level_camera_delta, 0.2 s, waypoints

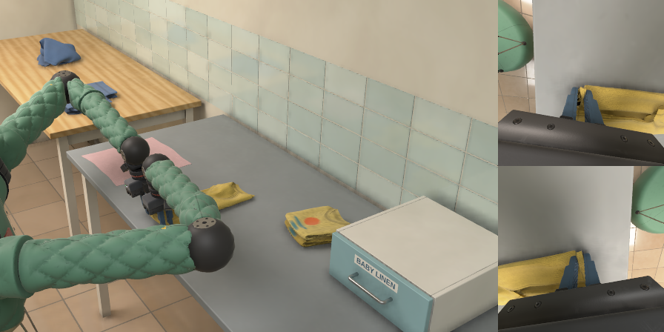R -247 1005 1600, 5 98 17, -82 14 -55, 13. L -305 1005 1682, 17 98 -1, 82 -14 55, 13. Base. Camera 1020, 0 45 89, 100 -1 0

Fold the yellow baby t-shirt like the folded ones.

R502501501500501499496 L502502502500499501496 B500500500
